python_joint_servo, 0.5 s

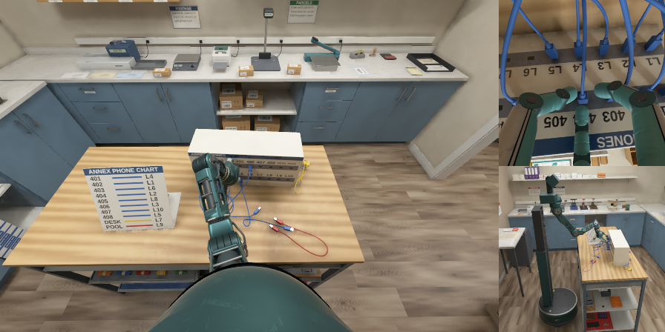R joints -18 29 83 -35 -102 -34, 640 88 164, 70 2 -71, 41 80 43, 26, tips 0 -16 153, 23 13 152, -18 10 153. Torso joints 842. Base. Head 0 50. Camera 107 0 833, 64 0 -77, 0 -100 0
arm.servo_j([-0.318, 0.499, 1.455, -0.614, -1.787, -0.595])
arm.gripper.move(0.026)
arm.move_thumb(0.000, -0.016, 0.153)
arm.move_index(0.023, 0.013, 0.152)
arm.move_middle(-0.018, 0.010, 0.153)
torso.move(0.842)
base.move(0.000, 0.000, 0.000)
head.move(0.000, 0.872)

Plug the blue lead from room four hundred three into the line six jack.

arm.servo_j([-0.332, 0.409, 1.725, -0.620, -1.950, -0.506])
arm.move_thumb(0.000, -0.017, 0.153)
arm.move_index(0.023, 0.014, 0.151)
arm.move_middle(-0.017, 0.010, 0.153)
